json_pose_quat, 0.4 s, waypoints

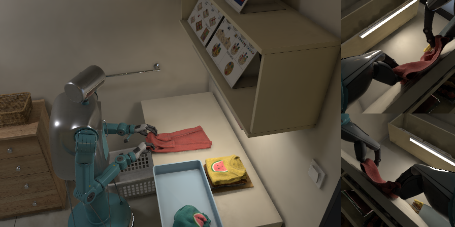R 418 3 34, 77 32 -56, 52 21 83, 0, tips 16 40 123, 21 55 125, 4 55 124. L 455 133 35, 79 -26 -56, -53 18 -83, 1, tips 16 -42 123, 21 -58 125, 4 -58 125. Base. Camera 293 -1432 1378, 14 79 -60, 98 -20 -3
{"right": {"position": [0.418, 0.003, 0.034], "rotation": [0.262, 0.490, 0.734, 0.390], "gripper": 0.000, "thumb": [0.016, 0.040, 0.123], "index": [0.021, 0.055, 0.125], "middle": [0.004, 0.055, 0.124]}, "left": {"position": [0.455, 0.133, 0.035], "rotation": [0.278, -0.517, 0.716, -0.379], "gripper": 0.001, "thumb": [0.016, -0.042, 0.123], "index": [0.021, -0.058, 0.125], "middle": [0.004, -0.058, 0.125]}, "base": [0.000, 0.000, 0.000]}

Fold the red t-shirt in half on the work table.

{"right": {"position": [0.414, -0.002, 0.034], "rotation": [0.265, 0.491, 0.731, 0.394], "gripper": 0.010, "thumb": [0.015, 0.032, 0.124], "index": [0.021, 0.062, 0.125], "middle": [0.004, 0.062, 0.125]}, "left": {"position": [0.443, 0.136, 0.037], "rotation": [0.279, -0.516, 0.714, -0.382], "gripper": 0.011, "thumb": [0.015, -0.031, 0.124], "index": [0.021, -0.062, 0.125], "middle": [0.004, -0.063, 0.125]}}
